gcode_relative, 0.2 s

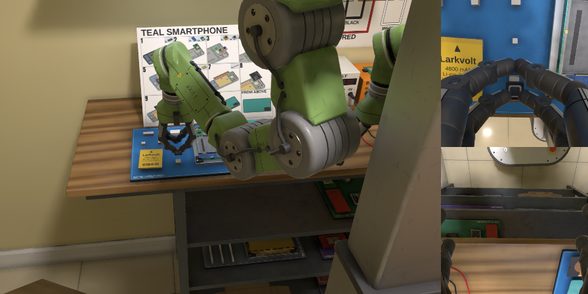R 237 -80 139, 0 0 -100, 0 100 0, 126, tips 18 -74 147, 18 74 147, -18 74 147, -18 -74 147. L 458 339 66, 17 -1 -98, -4 -100 0, 0, tips 18 5 146, 18 -6 146, -18 -11 147, -18 12 147. Camera -478 405 691, 81 -16 -56, -18 -98 2

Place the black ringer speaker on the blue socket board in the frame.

T2 G91 G1 X-0.4 Y-18.0 Z2.6
